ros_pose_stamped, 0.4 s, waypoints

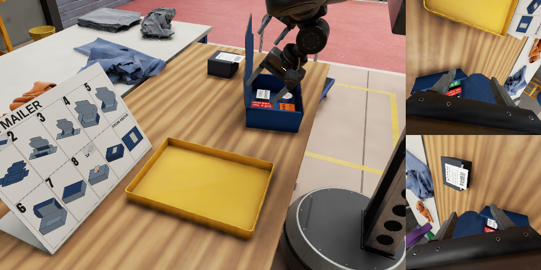R 508 -137 197, 47 23 -85, -77 -36 -53, 74. L 420 298 191, 52 -2 -86, 86 1 52, 78. Base. Camera 257 1105 635, 32 -73 -60, -92 -40 0
right_pose: {position: {x: 0.5080, y: -0.1369, z: 0.1974}, orientation: {x: -0.812, y: 0.516, z: -0.144, w: 0.232}}
right_gripper: {position: 0.0745}
left_pose: {position: {x: 0.4196, y: 0.2976, z: 0.1908}, orientation: {x: 0.681, y: 0.682, z: 0.183, w: 0.197}}
left_gripper: {position: 0.0782}
base: {forward: 0.0000, left: 0.0000, turn_left: 0.000}

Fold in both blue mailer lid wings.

right_pose: {position: {x: 0.5914, y: -0.1011, z: 0.2155}, orientation: {x: -0.787, y: 0.550, z: -0.147, w: 0.237}}
left_pose: {position: {x: 0.4990, y: 0.3242, z: 0.2139}, orientation: {x: 0.654, y: 0.702, z: 0.197, w: 0.201}}
base: {forward: -0.0001, left: 0.0000, turn_left: 0.000}
